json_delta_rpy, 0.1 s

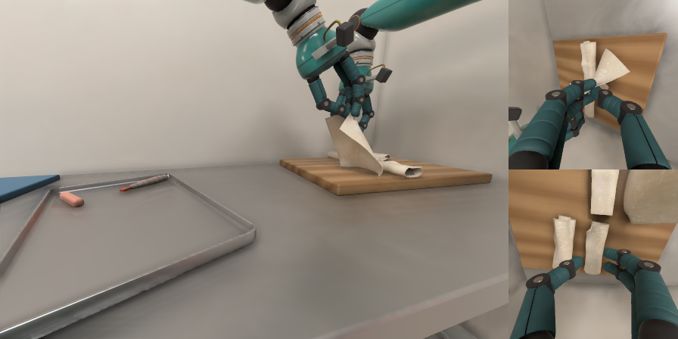R 602 -427 949, 0 0 -100, -7 100 0, 29, tips 0 -24 146, 12 23 146, -12 23 146. L 506 -321 989, -8 -57 -82, 12 81 -57, 0, tips 0 4 146, 12 -4 147, -12 -4 147. Base. Head -18 12. Camera 184 -29 958, 93 -30 -21, -31 -95 0

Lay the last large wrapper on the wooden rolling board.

{"right": {"grip": 0.24}, "left": {"position": {"x": 0.5, "y": 3.8, "z": -3.0}}}
